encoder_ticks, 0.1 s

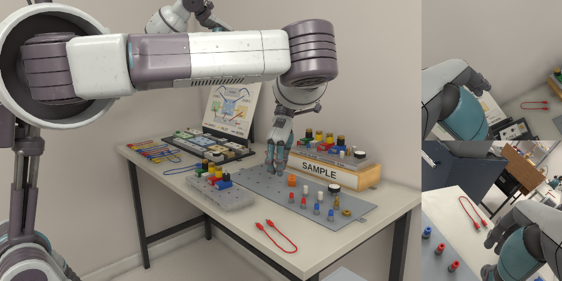R joints 105 36 -110 84 -67 104 29, 631 -236 975, -5 1 -100, -96 -29 4, 28, tips 21 34 153, 34 82 155, 9 82 154. L joints 91 35 -45 102 52 -105 45, 753 159 1326, 0 0 -100, -100 0 0, 119, tips 22 14 152, 30 -130 154, 6 -130 154. Torso joints 535. Camera -126 -869 1372, 58 76 -29, 78 -62 -7
3245,2459,792,3006,1289,3233,2379,28,21,34,153,34,82,155,9,82,154,3079,2447,1539,3206,2641,854,2558,119,22,14,152,30,-130,154,6,-130,154,535

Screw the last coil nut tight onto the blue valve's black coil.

3316,2459,688,3057,1150,3232,2118,28,21,34,153,34,83,155,9,83,154,3083,2446,1540,3207,2641,852,2558,119,22,14,152,30,-130,154,6,-130,154,533
